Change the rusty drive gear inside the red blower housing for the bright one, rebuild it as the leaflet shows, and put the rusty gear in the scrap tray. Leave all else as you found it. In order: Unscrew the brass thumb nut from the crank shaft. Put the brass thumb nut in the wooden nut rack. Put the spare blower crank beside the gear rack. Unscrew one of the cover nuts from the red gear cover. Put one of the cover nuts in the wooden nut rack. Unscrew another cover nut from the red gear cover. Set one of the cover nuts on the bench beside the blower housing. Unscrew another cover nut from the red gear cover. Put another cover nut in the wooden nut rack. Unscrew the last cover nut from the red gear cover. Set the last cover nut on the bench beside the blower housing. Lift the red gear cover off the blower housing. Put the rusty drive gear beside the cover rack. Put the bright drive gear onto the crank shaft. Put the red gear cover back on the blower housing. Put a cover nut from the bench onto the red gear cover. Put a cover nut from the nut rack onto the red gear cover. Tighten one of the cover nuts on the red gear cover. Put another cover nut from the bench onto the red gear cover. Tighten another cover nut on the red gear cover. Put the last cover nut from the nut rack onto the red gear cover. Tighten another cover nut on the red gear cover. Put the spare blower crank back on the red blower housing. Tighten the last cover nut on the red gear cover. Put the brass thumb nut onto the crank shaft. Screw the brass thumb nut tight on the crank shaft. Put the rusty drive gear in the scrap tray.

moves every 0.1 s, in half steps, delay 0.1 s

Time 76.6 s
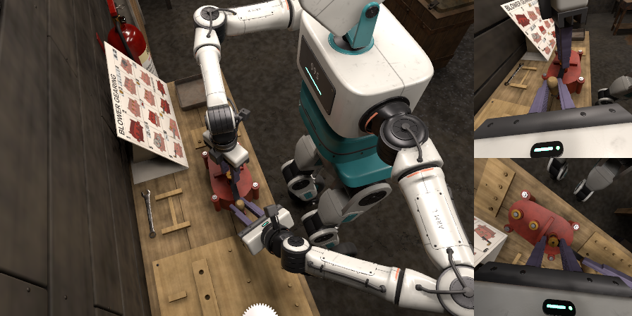C558 R479725373500600500560500420036e470650447 L484722349450553568580500559023e585663278

R500500500500618500500
R500500500500590500500
R500500500500542500500
hold
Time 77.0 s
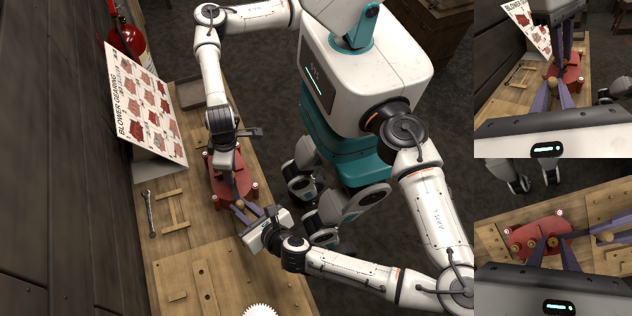C558 R479725373500600500483500401036e470648447 L484722349450553568580500559023e585663278

hold
R500500500500500500465
hold
hold
hold
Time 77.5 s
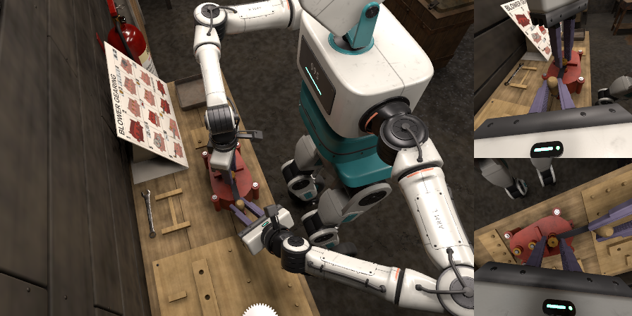C558 R479725373500600500479500402036e470648447 L484722349450553568580500559023e585663278

hold
hold
R500500500500492500500
R500500500500450500500
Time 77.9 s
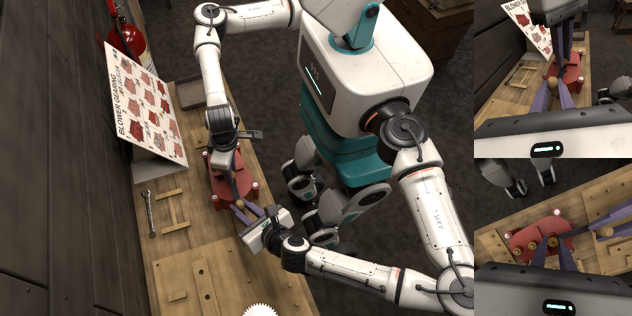C558 R479725373500600500479500402025e470648447 L484722349450553568580500560023e585663278

R502500500500406500500
R502500500500388500500
R502500500500384500500
R500500500500382500500
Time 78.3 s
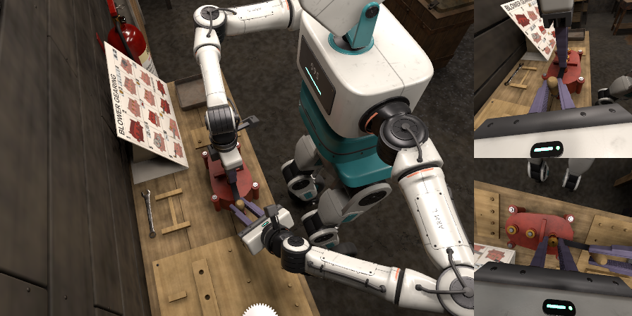C558 R479725373500600500546500411025e470650447 L484722349450553568580500559023e585663278

R500500500500382500500
R500500502500382500500
R500500502498382500500
R500500500500384500500
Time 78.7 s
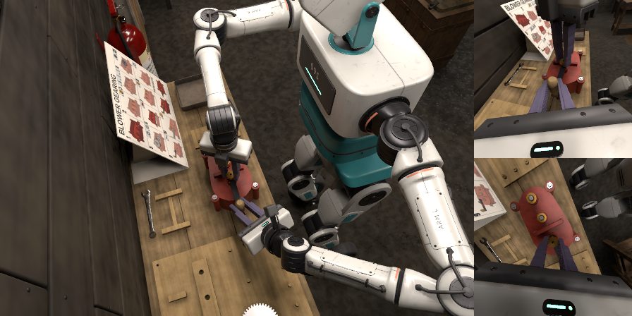C558 R479725373500600500598500480025e470652447 L484722349450553568580500559023e585663278

R500500500500384500500
R500500500500382500500
R500500500500382500500
R500500500500384500500
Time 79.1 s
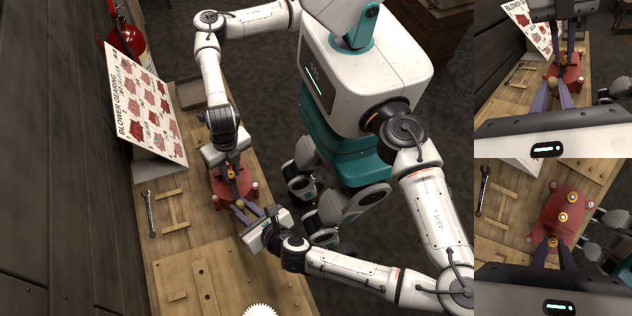C558 R479725373500600500577500564025e469654447 L484722349450553568580500559023e585663278

R500500500500384500500
R500500500500382500500
R500500500500382500500
R500500500500382500500
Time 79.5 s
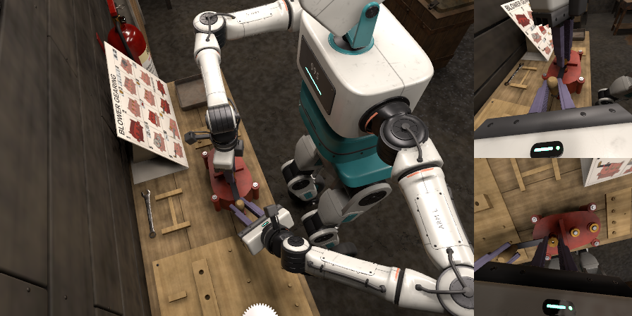C558 R479725373500600500499500600025e469655448 L484722349449553568580500560023e585663278

R500500500502382500500
R500500500502384500500e500498498
R500500500500384500500
R500500500500382500500
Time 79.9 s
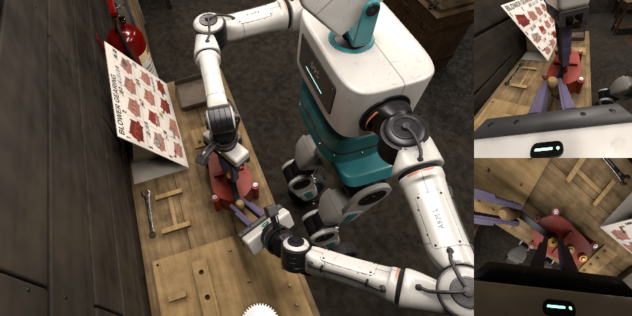C558 R479725373500600500422500563025e469656447 L484722349449553568580500559023e585662278

R500500500500390500500
R500500498500432500500
R500500500
R500500500500496500500
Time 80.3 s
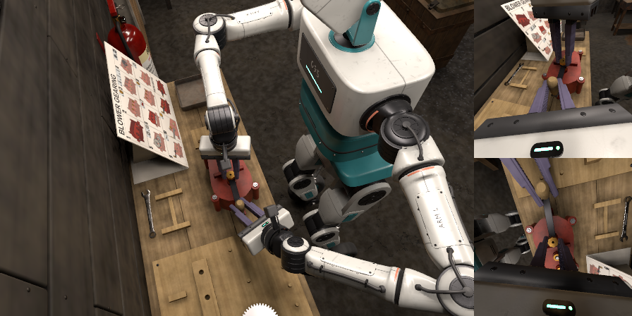C558 R479725373500600500400500504025e469656447 L484722349449553568580500560023e584662278

hold
hold
L500498500500500500532
hold
hold
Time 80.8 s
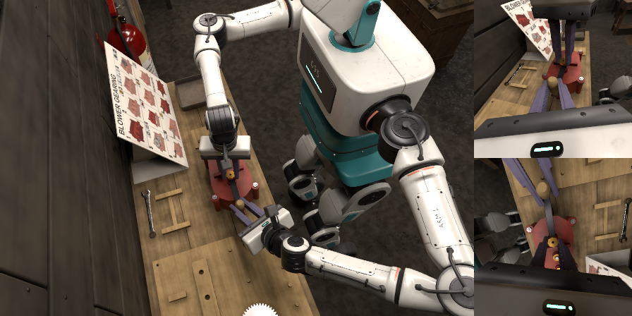C558 R479725373500600500400500503025e469656447 L484722349449553568580500560023e584662278

hold
hold
hold
R500496500 L502500502496502499500
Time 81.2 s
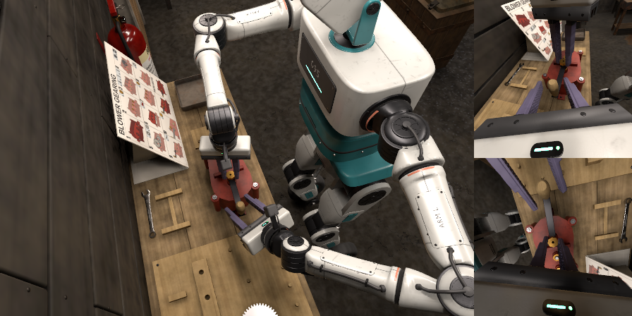C558 R479725373500600500400500503025e469656447 L484722349449553568580500560055e584662278

R499478504500502500500 L500496508477512502500
R496464511500504500500 L499492516457522502500
R481476537500512500500 L497494518452522497500
R465498565500522500500 L497498518453518489500
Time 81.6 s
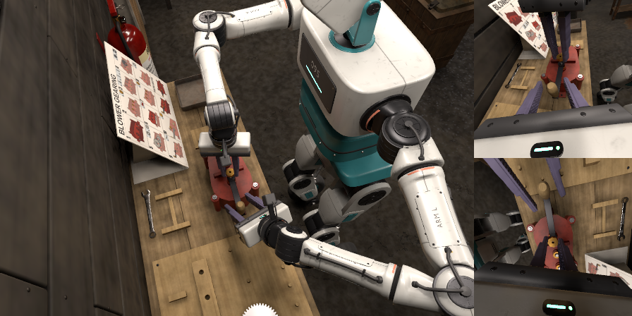C558 R478721374500600500400500505025e469654448 L484721351455563563585510551055e581661277

R458516584500530500500 L494500519457514482500
R454528593500534500500 L494502521457510478500
R452532595500534500500 L496504522460508476500
R454532595500532498500 L496504522462506477500
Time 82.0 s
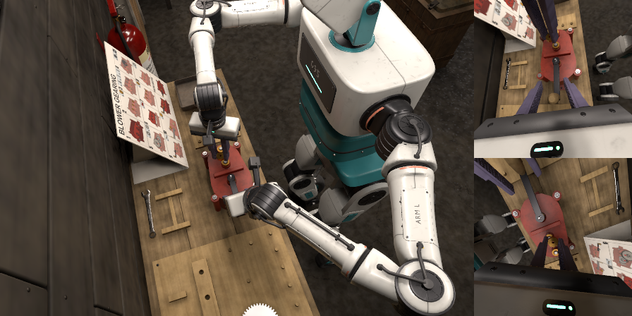C558 R470723391499600499403500526025e466655466 L483721355470586542592514536055e561656279

R454532595502532498500 L496502524462504475500e383456551
R452530595502534500500e512508586 L498502524462504475500e384452568
R452530595502534500500e517506585 L498500522464506475500
R454530593500532500500e522512579 L498500520468506476500
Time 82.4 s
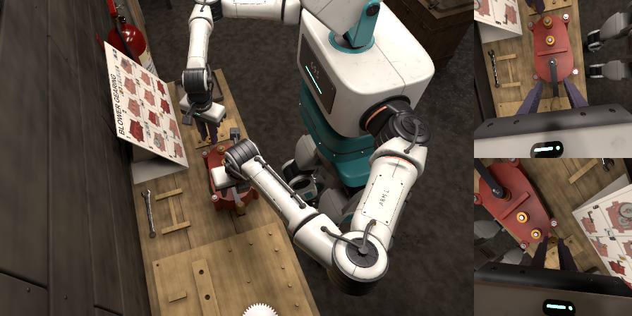C558 R459731412500600500413500549025e467659486 L482722360488598515595507530055e535647290

R457540588500532500500e524518570 L500500512480502486500
R461548578502528500500e522520555 L499500504493500495500
R477558549502516500500e513520529
R491564517
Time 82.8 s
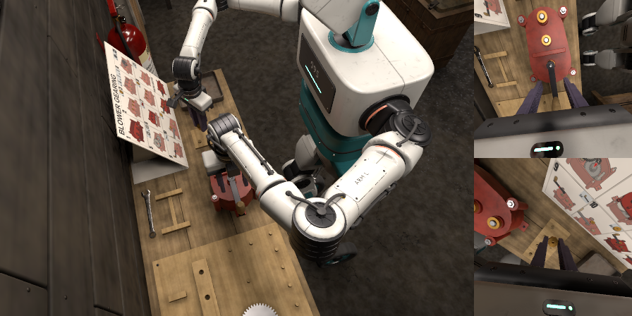C558 R450739431500600500427500568025e472662502 L482721362500600500596500527055e523643301

R497554504
R498536500500500502500
R500520500
hold
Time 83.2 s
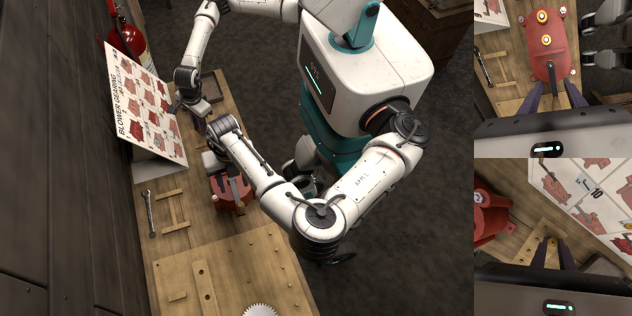C558 R449751433500600500429500570025e472667502 L482721362500600500596500527055e523643301

hold
hold
R500502498500500500515 L500500500500500500481
R500502498500500500513
hold
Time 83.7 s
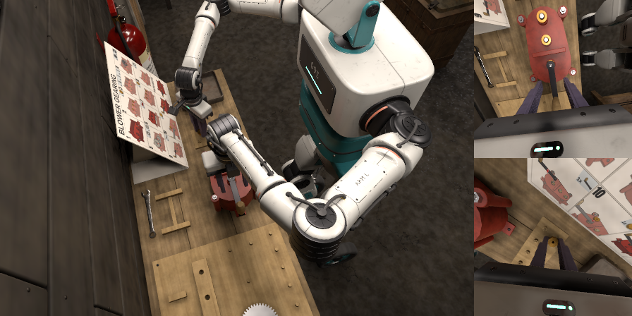C558 R449751433500600500429499570025e472667502 L482722362500600500596500527055e523643301

hold
hold
hold
R500496500500504500500 L500504500
R500478500500520500500 L502522500500496500500
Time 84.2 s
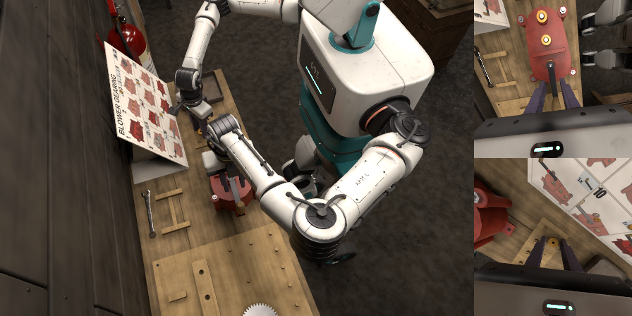C558 R449752433500600500429500570038e472667502 L482721362500600500596500527036e523643301

R500460500500542500500 L504538501500494500500
R500456500500572500500 L504542503
R500462502500596500500 L502536500500498502500
R500468502500606500500 L500520500
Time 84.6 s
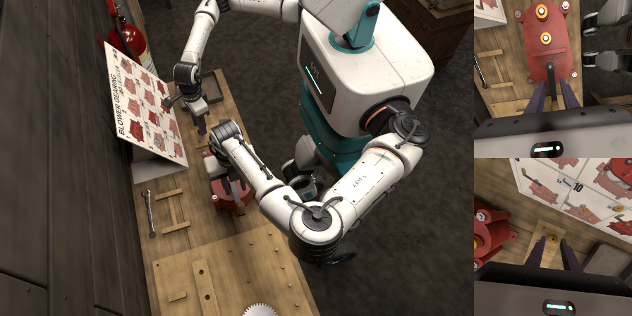C558 R449745433499600500454500589038e473665503 L482728362500600500595500530036e522647301

R500470500498608500500
R502472500498608500500e501484504
R504474501500608500500
R508476501500608498500
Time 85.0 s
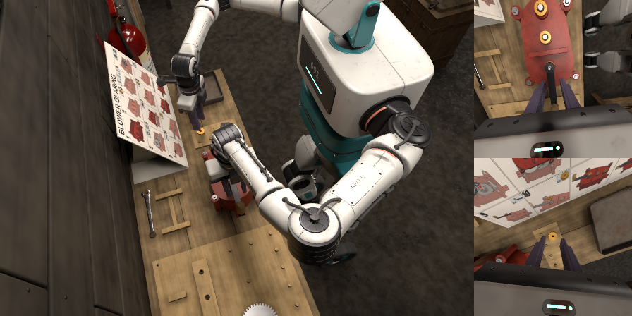C558 R449738433499600500533500594038e473662504 L482731362500600500595500530036e522648300

R509476504500608498500
R511478504500608500500
R515480505500608500500
R517482507500608500500
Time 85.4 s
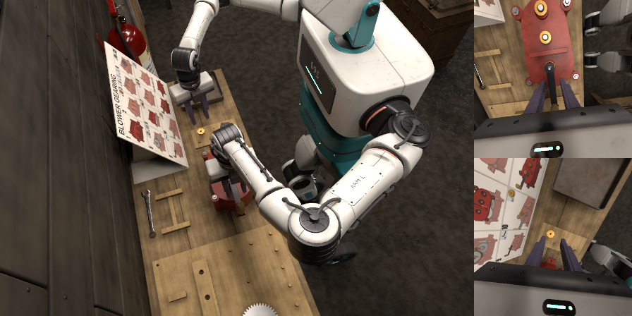C558 R451733434500600500592500540038e473661505 L482731362500600500595500530036e522648300

R517484507500608500500e506488513
R519484508500608500500
R521484508500608500500
R523484508500608500500
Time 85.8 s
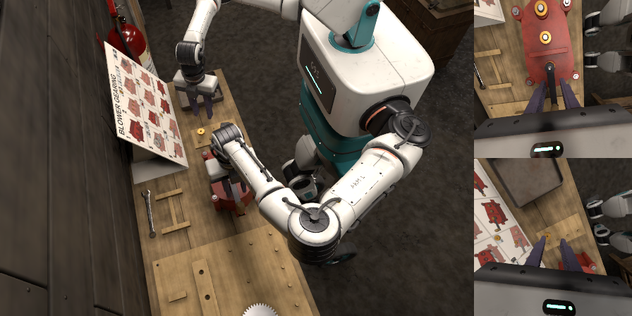C558 R455729435500600500592500460038e475659508 L482731362500600500595500530036e522648300

R521484508500608500500
R523486508500608500500
R525486509500608500500e508488512
R523486508500608498500
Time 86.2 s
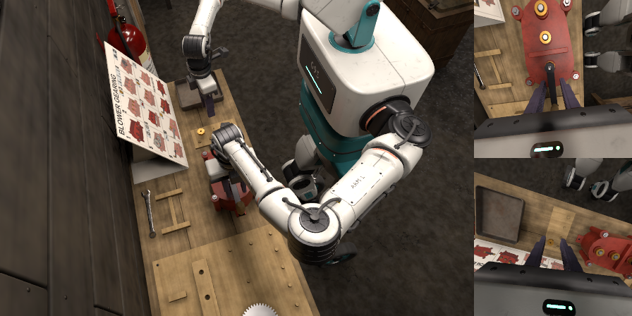C558 R460726437499600500534500406038e476659511 L482731362500600500595500530036e522648300

R521486510500608498500
R522486510500606500500
R521486508500598500500
R513492505500562500500
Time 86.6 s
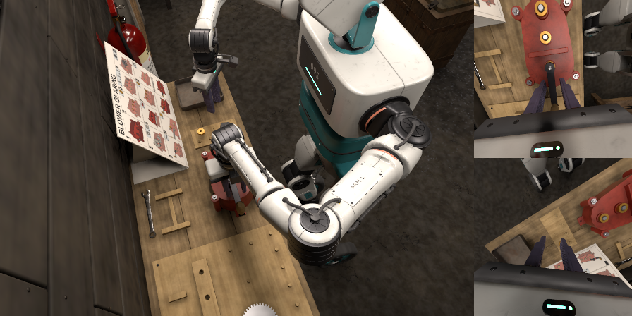C558 R465722439500600500455500411038e478657513 L482731362500600500595500530036e522648300

hold
R500500500
R500500500500500498500
hold
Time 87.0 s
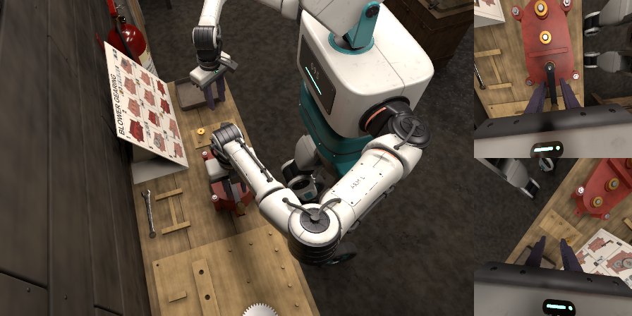C558 R466721440500600500432500426038e479657514 L482731362500600500595500530036e522648300

R500500500500500500486 L500500500500500500464
hold
hold
hold
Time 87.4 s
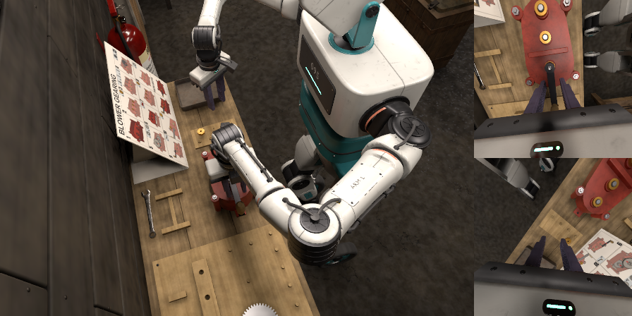C558 R466721440500600500432500426038e479657514 L482731362500600500595500530026e522648300

hold
hold
R501500496
R511502476 L500494500494500497500
R526506450e474494456 L500488500491500496500
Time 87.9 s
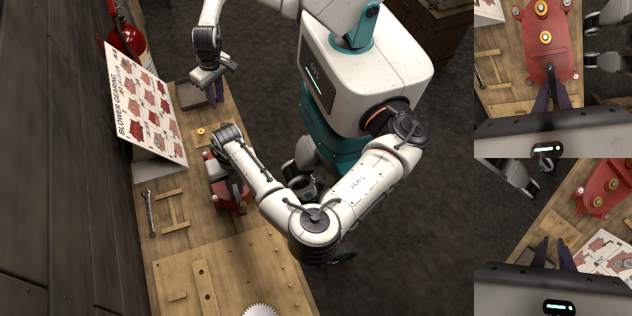C558 R466721440500600500432500426024e478657514 L482731362500600500595500530017e522648300

R539508424e462490430 L498480500492500499500
R546508405e457498404 L500474500496500499500
R550510397e460502397 L500458500
R547512403 L497446493
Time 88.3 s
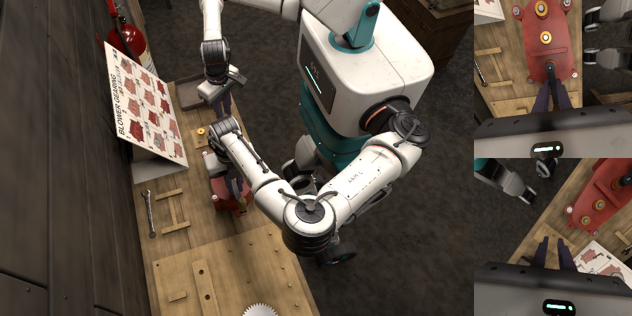C558 R474723424500600500432500426024e471656499 L482727362502600494595500530017e520645303

R536524425 L496452458
R524538450 L490466421e546488460
R513544474 L487488398e554500453
R503538493 L487504388e553512455
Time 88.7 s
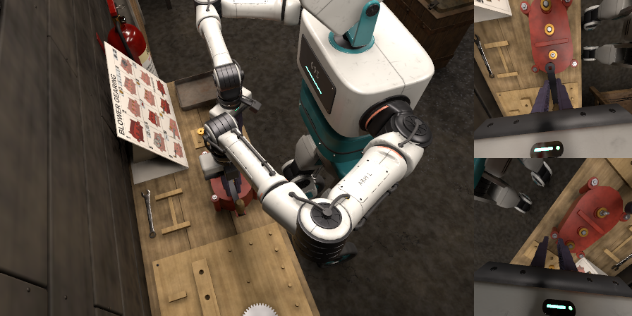C558 R482728408500600501432500426024e466658481 L481717354501600495595500530017e526641298

R500522500 L487512386e552516459
R500508502 L485514385498502500500e547516466
L485514385e540518473
L487516388e535516478
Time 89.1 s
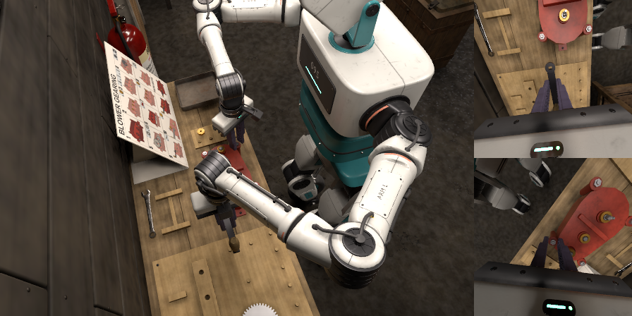C558 R482734407500600500432500426024e466661480 L478719329502600495595500530017e538645289

L487534398e528520483
L490558415e519526487
L494584448e503532494
L495598481e492534500
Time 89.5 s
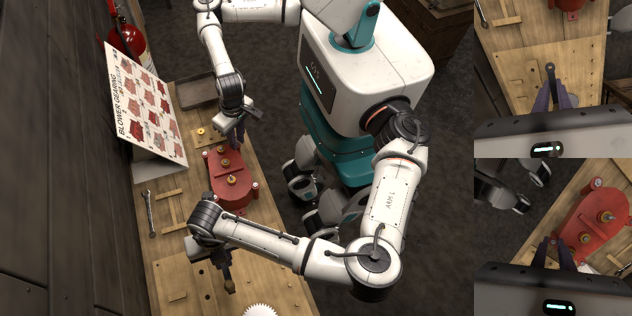C558 R482734407500600500432500426024e466661480 L475727306502600495596499529017e544650285

L498594498
L500578502
L500556502
L500536502
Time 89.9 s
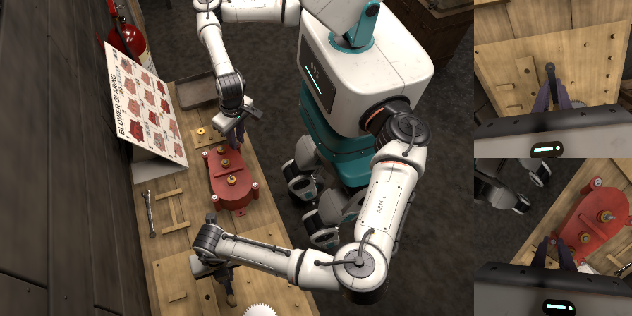C558 R482734407500600500432500426024e466661480 L475747304502600494596499529017e541657286

L500518502
hold
hold
R500500500500500500476 L500500500500500500515
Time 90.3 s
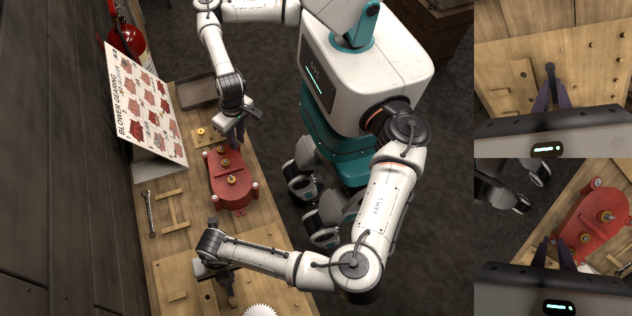C558 R482734407500600500432500426024e466661480 L474752304502600494596500530017e541659286

hold
hold
hold
R500500500500492500500 L500496502
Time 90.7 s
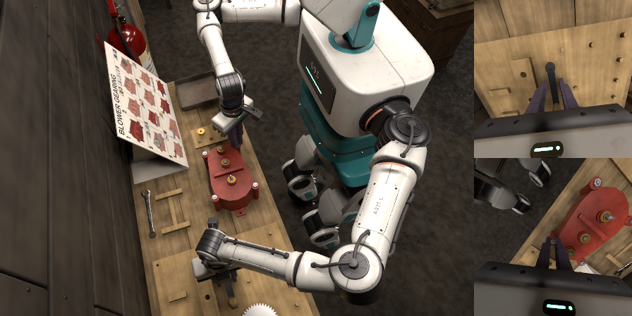C558 R482734407500600500432500426012e466661480 L474752304502600495596500530032e541659286

R500500500500452500500 L500478502500502500500
R500500500500410500500 L500456500500508500500
R500500500500392500500 L500438500500532498500
R500500500500390500500 L502430502503560496500e511470496
